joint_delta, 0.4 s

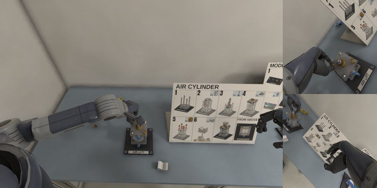R joints 80 69 -55 116 85 -92 -2, 402 -292 290, 0 0 -100, 87 50 0, 34, tips 15 22 125, 23 71 125, 6 71 125, -10 41 66, -21 39 60. L joints 60 63 -96 117 36 -71 48, 455 154 128, 0 0 -100, -98 21 0, 0, tips 17 -36 124, 16 -57 125, 7 -45 63, -11 -42 56, -22 -42 51. Torso joints 654. Base. Head 15 45. Camera 111 21 668, 68 18 -71, 26 -97 0

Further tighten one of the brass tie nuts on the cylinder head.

R500500500500500500500499t500500500i500500500r500500499l500500500 L503504500498511509484501t502465482i507532482m500500500r500500500l500500500 B500500500 E500499
